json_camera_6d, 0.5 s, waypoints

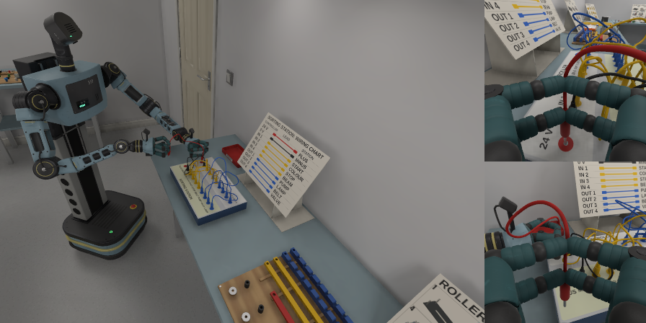R -343 -75 1231, 95 -2 30, 26 58 -77, 0, tips 19 -4 109, 19 7 110, -19 6 108, -19 -7 108. L -199 -41 1314, 69 52 -50, -71 35 -61, 0, tips 19 5 109, 19 -6 109, -19 -6 108, -19 7 108. Base. Camera 862, 9 -81 -58
{"right": {"position": [-0.343, -0.075, 1.231], "rotation": [0.161, -0.815, -0.557, 0.257, 0.580, -0.773], "gripper": 0.000, "thumb": [0.019, -0.004, 0.109], "index": [0.019, 0.007, 0.110], "middle": [-0.019, 0.006, 0.108], "ring": [-0.019, -0.007, 0.108]}, "left": {"position": [-0.199, -0.041, 1.314], "rotation": [0.140, -0.777, -0.613, -0.709, 0.354, -0.611], "gripper": 0.000, "thumb": [0.019, 0.005, 0.109], "index": [0.019, -0.006, 0.109], "middle": [-0.019, -0.006, 0.108], "ring": [-0.019, 0.007, 0.108]}, "base": [0.000, 0.000, 0.000]}

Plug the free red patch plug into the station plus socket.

{"right": {"position": [-0.343, -0.075, 1.231], "rotation": [0.161, -0.815, -0.557, 0.257, 0.580, -0.773], "gripper": 0.000, "thumb": [0.019, 0.002, 0.104], "index": [0.019, -0.003, 0.101], "middle": [-0.019, -0.002, 0.102], "ring": [-0.019, 0.001, 0.102]}, "left": {"position": [-0.205, -0.036, 1.323], "rotation": [0.141, -0.776, -0.614, -0.709, 0.354, -0.610], "gripper": 0.000, "thumb": [0.019, -0.002, 0.104], "index": [0.019, 0.004, 0.101], "middle": [-0.019, 0.002, 0.102], "ring": [-0.019, -0.001, 0.102]}, "base": [0.000, 0.000, 0.000]}
